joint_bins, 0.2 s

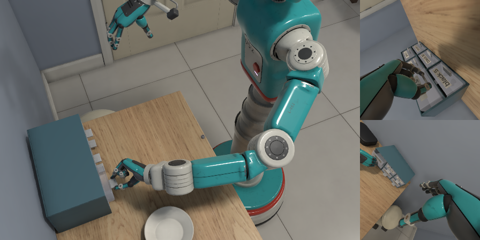R joints 128 3 -73 58 -105 101 -128, 415 14 297, 0 0 -100, 100 0 0, 63, tips 10 -8 81, 14 69 82, 3 70 83, -8 70 80, -19 69 68. L joints 71 43 -56 61 111 -38 -122, 539 187 66, 87 0 -50, 0 100 0, 9, tips 10 -19 82, 11 -45 82, 4 -30 42, -6 -27 38, -14 -28 34. Torso joints 259. Camera 555 582 842, -23 -52 -82, -92 40 0

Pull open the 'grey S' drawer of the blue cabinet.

128 128 128 128 128 128 128 255 128 128 128 128 128 128 128 128 128 128 128 128 128 128 128 125 134 127 139 126 132 135 0 128 128 128 128 128 128 128 128 128 128 128 128 128 128 128 128
